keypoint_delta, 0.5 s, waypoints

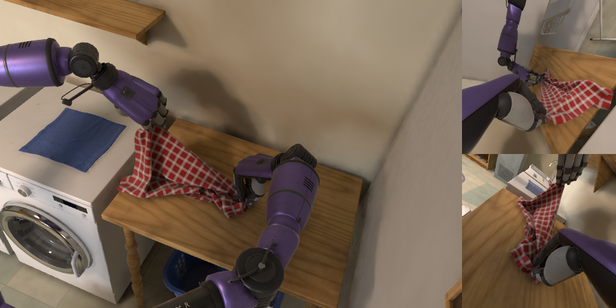R 173 1195 968, 0 100 0, -78 0 63, 0, tips 26 67 218, 37 92 220, 7 91 219, -22 88 213, -48 91 191. L -212 983 1112, 19 87 46, -86 -8 50, 0, tips 26 -67 219, 36 -91 221, 6 -90 220, -22 -88 212, -48 -92 191. Camera 1222, 7 70 71, 100 -9 0

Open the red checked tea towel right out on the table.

R502488499500500500500500500t503527490i499485494m500494497r500500500l500500500 L500500500t503471490i499517494m501507496r500500500
